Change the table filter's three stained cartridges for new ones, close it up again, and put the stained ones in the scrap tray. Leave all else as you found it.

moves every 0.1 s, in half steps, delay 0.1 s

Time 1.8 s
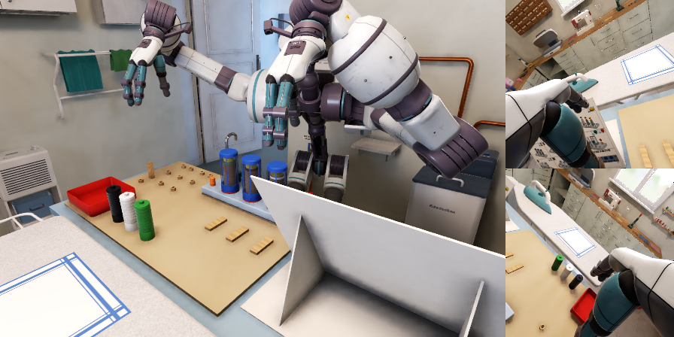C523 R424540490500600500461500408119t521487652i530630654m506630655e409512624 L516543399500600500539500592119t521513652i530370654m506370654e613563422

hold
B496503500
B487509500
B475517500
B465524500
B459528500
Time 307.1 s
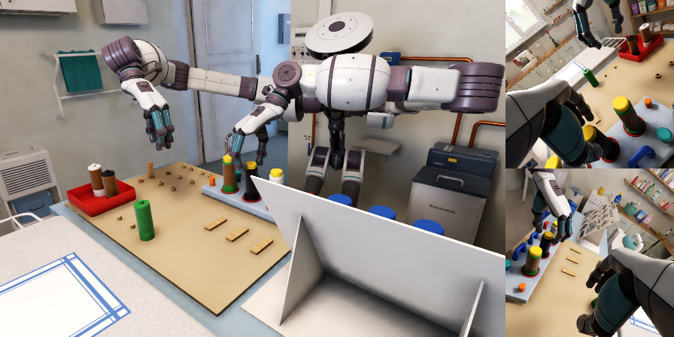C523 R433566462500600500563500422054t522521653i530595654m506595654e420536588 L498584459496600497580505560046t521475654i530409655m505408654e632533442

L500498500
L500494500
L501486498501500498500
L501476498504500495500
L497470503504500495500
L487470510503500497500e482474507
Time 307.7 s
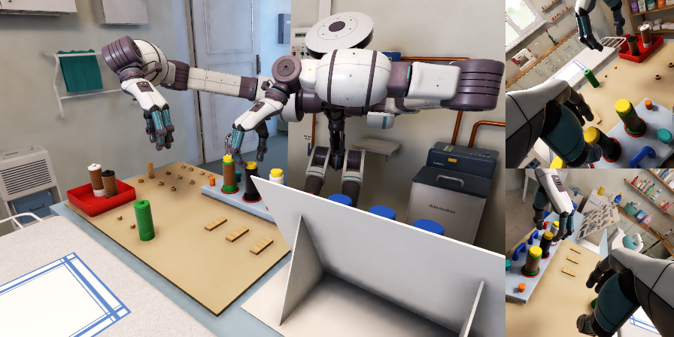C523 R434566462500600500563500422054t522521653i530595654m506595654e420536588 L498580459498600499580502560047t521475654i530409655m505408654e632532443

L478480517502500496500
L468492525
L461502531
L458502532
L460500533e453492508
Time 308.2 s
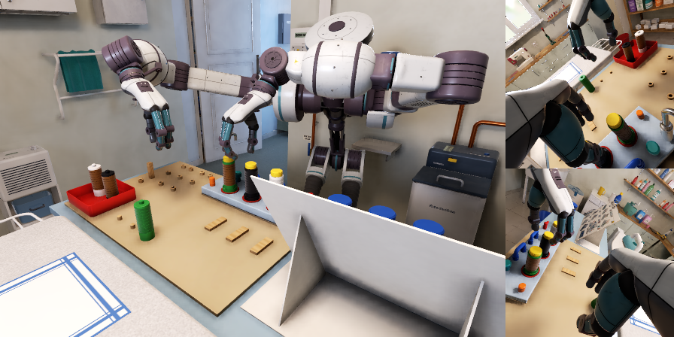C523 R433567462500600500563500422054t522521653i530595654m506595654e420536588 L490576465500600500580500560047t521475654i530409655m505408654e623527444

L460498533e454488511
L466500529e459494509
L474508520e472500505
L486514512
L495520507
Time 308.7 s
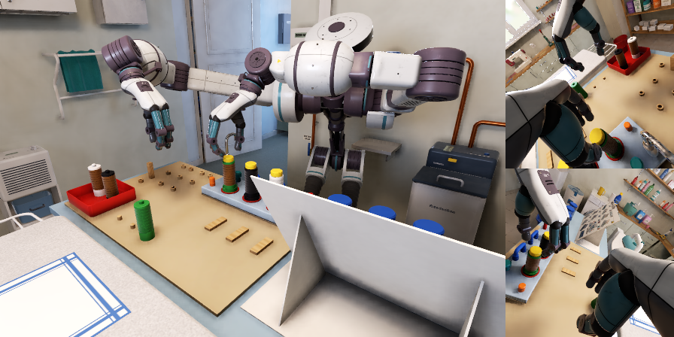C523 R433567462500600500563500422054t522521653i530595654m506595654e420537588 L481577473500600500580500560047t521475654i530409655m505408654e611526447

L497520503
L500524500
L500522500
L498516499
L498510499
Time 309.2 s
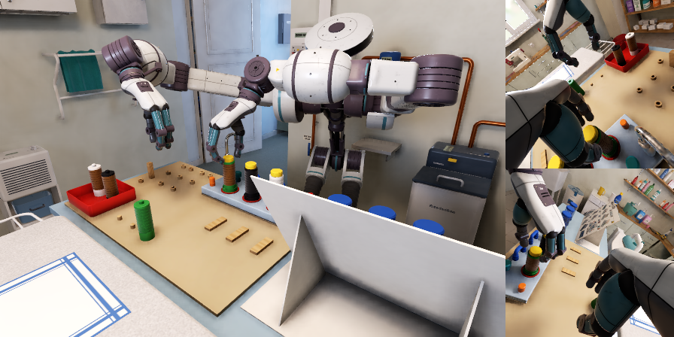C523 R433566462500600500563500422054t522521653i530595654m506595654e420537588 L481583473500600500580500560047t521475654i530409655m505408654e610529446

hold
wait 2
L501498498
L501496498t500495500i500502500m500502500
Lt500492500i500505500m500505500
hold
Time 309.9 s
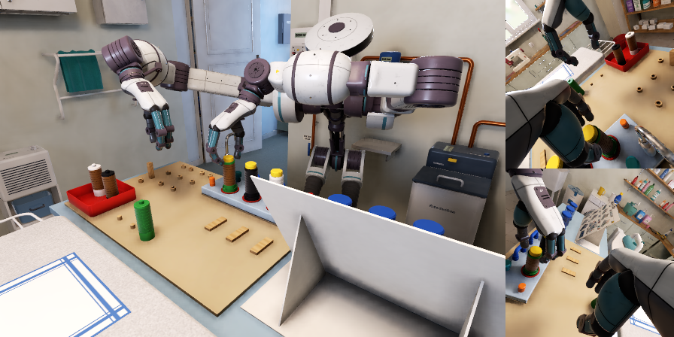C523 R433566462500600500563500422054t522521653i530595654m506595654e420537588 L481584473500600500580500560045t521475654i530409655m505409654e610530446

Lt500494500i500505500m500505500
Lt500495500i500505500m500505500
Lt500496500i500505500m500505500
Lt500495500i500505500m500505500
Lt500500499i500505500m500505500
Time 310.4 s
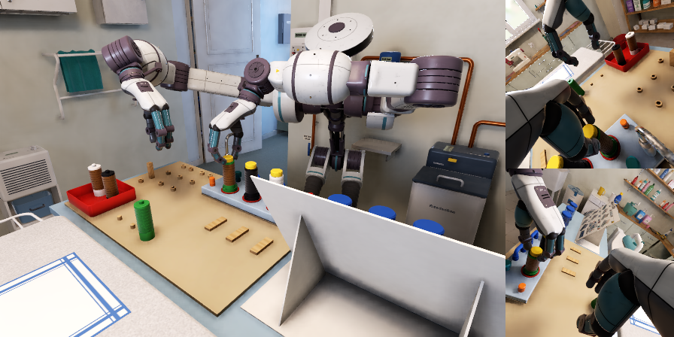C523 R433566462500600500563500422054t522521653i530595654m506595654e420537588 L481583473500600500580500560027t521465654i530417655m506417654e610530446

Lt500498499i500501500m501500500
Lt501491498i500504499m500501499
Lt501484496i500507497m500502498
Lt502482495i500510497m500505498
Lt501486496i500508497
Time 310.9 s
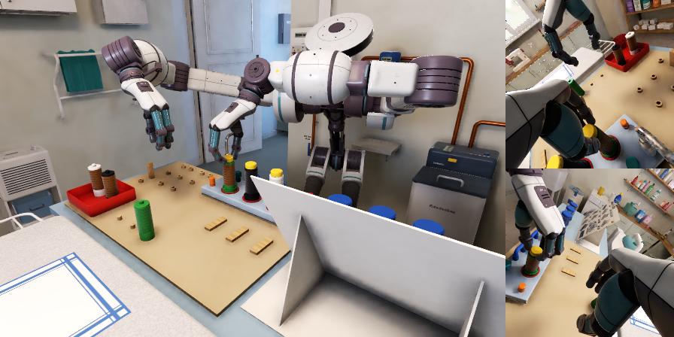C523 R433566462500600500563500422054t522521653i530595654m506595654e420537588 L481583473500600500580500560024t522463653i530420655m506419654e610530446

L500498500t501490498i499507499m500504499
L501494498
L503488499
L502480501i500507498e503484503
L500474500e502480505
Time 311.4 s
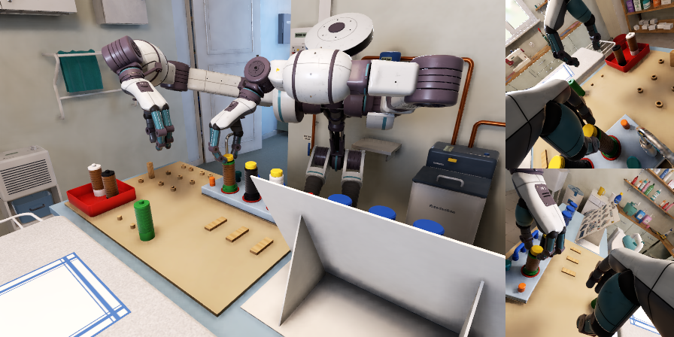C523 R433566462500600500563500422054t522521653i530595654m506595654e420537588 L481582473500600500580500560023t521463653i530420655m505419654e611529446

L500472500
L500476500
L502476496
L507482494
L515484489500504500500
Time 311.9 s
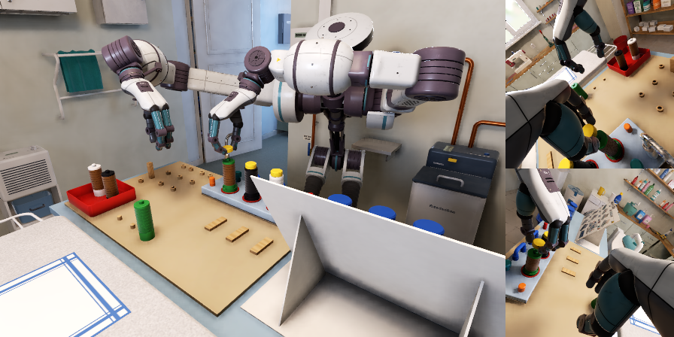C523 R433566462500600500563500422054t522521653i530595654m506595654e420537588 L481575472500600500580500560023t521463653i530420655m505419654e611525447

L523484481500510500500
L534486471500516500500e550508489
L544492462502522501500e566514487
L558492455502524501500t501488497
L569494451501526498500t501487496i499508497m501505498
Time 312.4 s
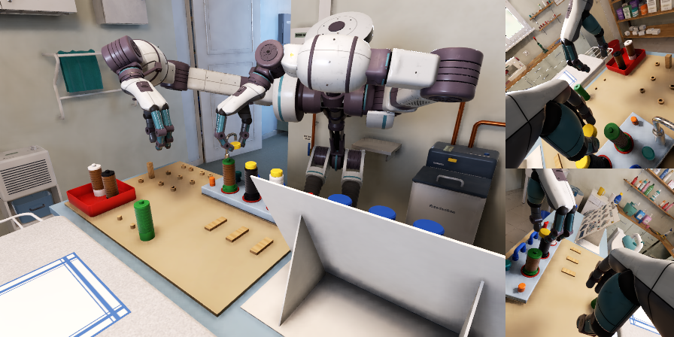C523 R433566462500600500563500422054t522521653i530595654m506595654e420536588 L488571466500600500586501550023t521463653i530420655m505419654e622526445

R504498500500502500500 L571492450500526500500t501485496i499509497
R507498503500506500500 L569492451502528501500i499510497e583532494
R514500504500512500500 L566494452503528499500e575530497
R520500504498516499500 L565494454501528498500e567528500
R526502505500522500500 L563496455501528498500e560528502
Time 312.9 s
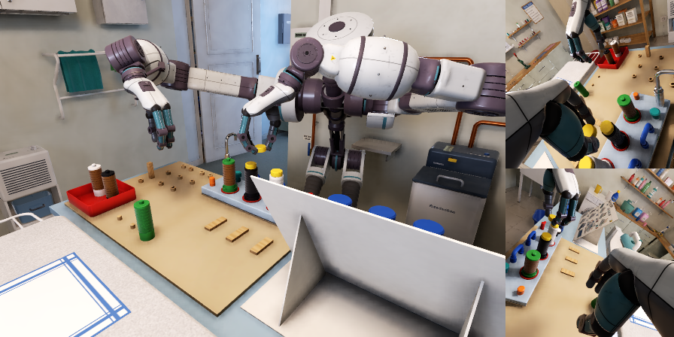C523 R435566462500600500559500419054t522521653i530595654m506595654e420536590 L507569453500600500596500527023t521462653i529420654m506419654e644535442

R528502505500526500500 L560496456501528498500e554530501
R533500503498528499500 L562494457500528500500e549532503
R535506504500530500500 L561500458503528499500e544532503
R537502505500532500500 L558498459503528499500e539520506
R536506507500532500500 L556504465501524498500
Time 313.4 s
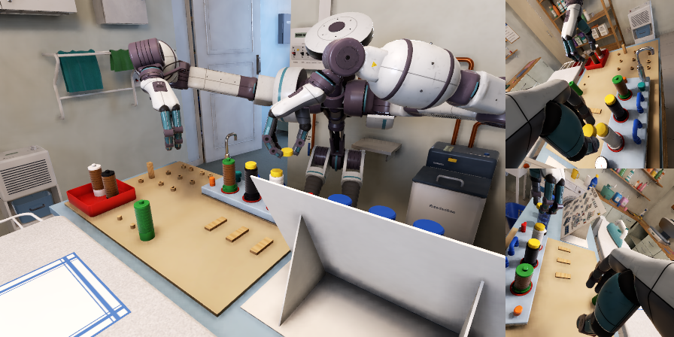C523 R444567463500600500538500407054t522521653i530595654m506595654e420535596 L524568441499600500600501500023t521462653i529420654m506419654e660543443

R534504506498530499500 L546500469501520498500
R535504504498530499500 L534500475501516498500
R535502504500530500500 L522500483500510500500
R535504504500530500500 L515500491t501487497i500508498
R535502504500530500500 L507500494501502498500t501490497i500506498m500504499
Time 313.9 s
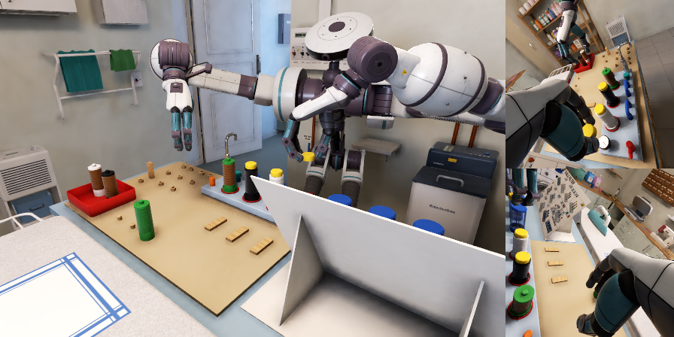C523 R453568464500600500508500400054t522521653i530595654m506595654e420533599 L536569433499600500598501482023t521462653i529420654m506419654e666549444

R537504505500530500500e504490491
R540504508500530500500e503490488
R541506511500530500500
R544506514499530502500
R548510516502532501500
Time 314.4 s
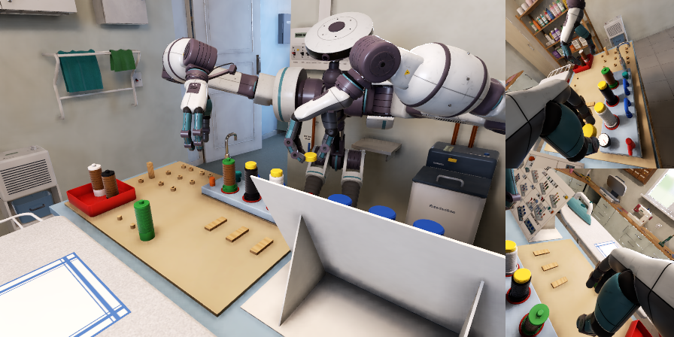C523 R464569466500600499479500402054t522521653i530595654m506595654e421529597 L536569433500600501598500481023t521462653i530420654m506419654e666548444

R550508515500532500500
R549508512500530500500
R545512512502528501500
R541514511502526501500
R529516508502520501500
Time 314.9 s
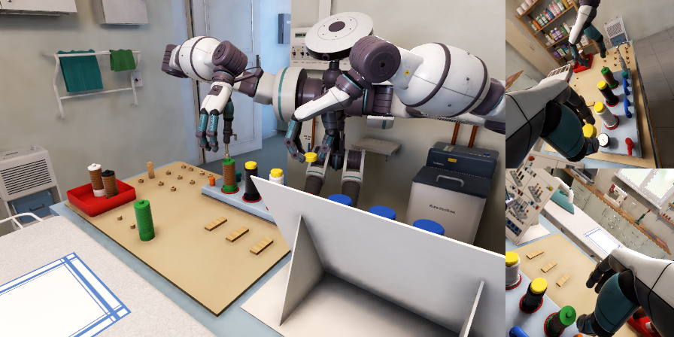C523 R477572470500600499452500412054t522521653i530595654m506595654e424522590 L536569433500600501598500481023t521462653i530420654m506419654e666549444

R518520503502512501500e505498478
R510526502e499508487
R505528504
R501528503500500500500
R500536504
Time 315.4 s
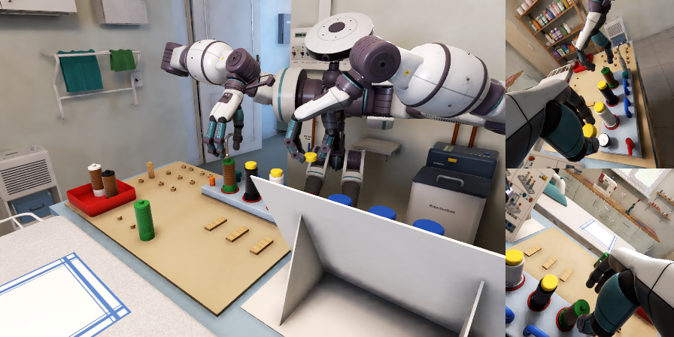C523 R482578471500600500443500418054t522521653i530595654m506595654e425521585 L536569433500600501598500481023t521462653i530420654m506419654e666549444

R499536502
R498536499
R498536499
R500536500
R500526500e495516496
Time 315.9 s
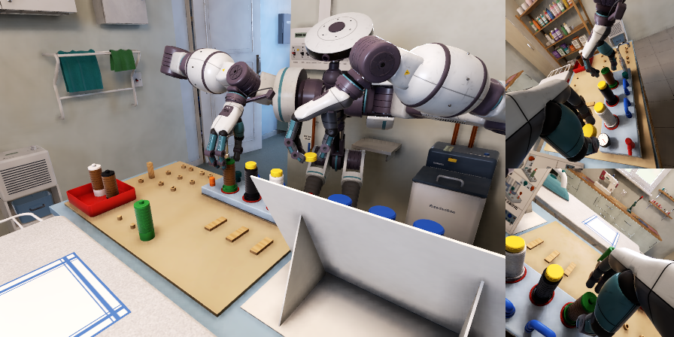C523 R481588472500600500443500418054t522521653i530595654m506595654e424524584 L536569433500600501598500481023t521462653i530420654m506419654e666549444

R500516500
R500508500
hold
R500500500
hold
Rt500503500i500499500m500498500
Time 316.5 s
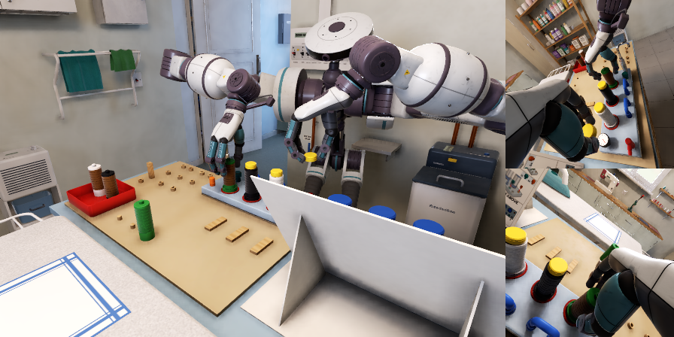C523 R481592472500600500443500418054t522521653i530595654m506595654e423526583 L536569433500600501598500481023t521462653i530420654m506419654e666549444

Rt500506500i500496500m500495500
hold
Rt500504500i500496500m500495500
Rt500503500i500496500m500495500
Rt500503500i500496500m500495500
Rt499503500i500496500m500495500
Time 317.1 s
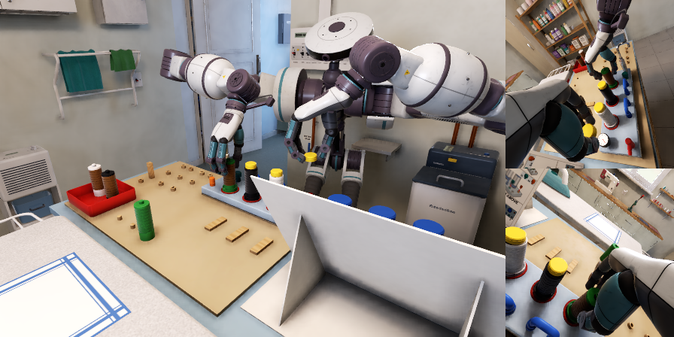C523 R481592472500600500443500418042t522527653i530590654m506588654e423526583 L536569433500600501598500481023t521462653i530420654m506419654e666549444

Rt499503500i500496500m500495500
Rt500504500i500496500m500495500
Rt500501500i500496500m500495500
Rt500499500i500496500m500501500
R500494500i500496501m500501500
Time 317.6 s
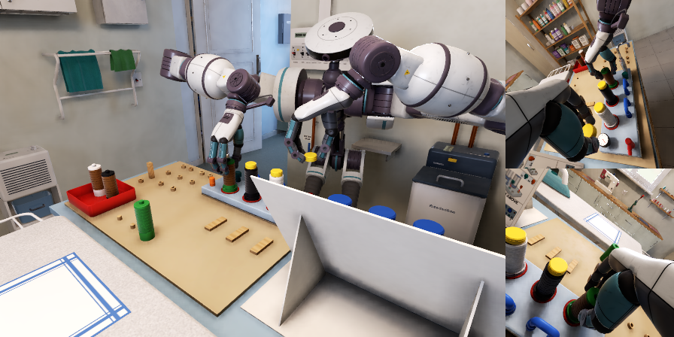C523 R481592472500600500443500418033t521530653i530584654m506582655e423526583 L536569433500600501598500481023t521462653i530420654m506419654e666549444

R501486503t500502499i500501500m500498499
R501476503t501513498i499496499m500494499
R500470500t502520496i499491497m500492498
R502468501t501520495i500489496m500492497
R502468501t501521494i500487496m501490496
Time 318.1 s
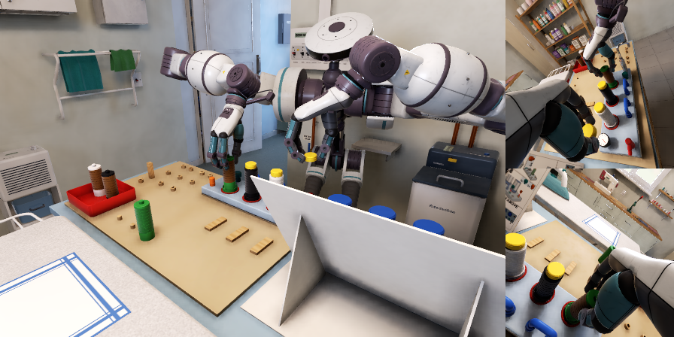C523 R481587472500600500443500418030t522532653i530581654m506582655e424524584 L536569433500600501598500481023t521462653i530420654m506419654e666549444

R501468498t501523494i500486496
R496470494t501524493m501489496
R490472487
R483476480500502500500e500500494
R468480469500504500500
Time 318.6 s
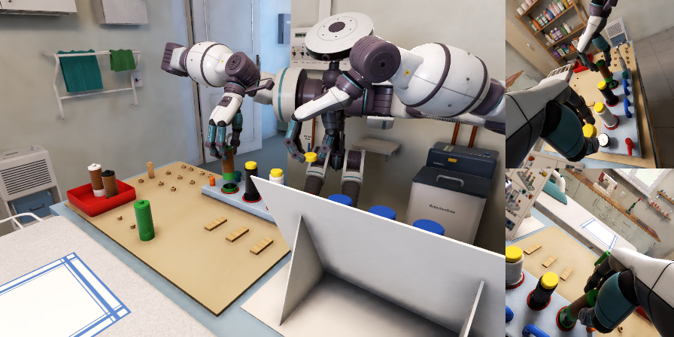C523 R481579471500600500443500418028t522532653i530580654m506582655e425521585 L536569433500600501598500481023t521462653i530420654m506419654e666549444

R452484458500506500500 L500500500t500490498i500506499m500505498
R443482456500506500500
R436482460500506500500
R432484471
R427486482497502501500e491516516
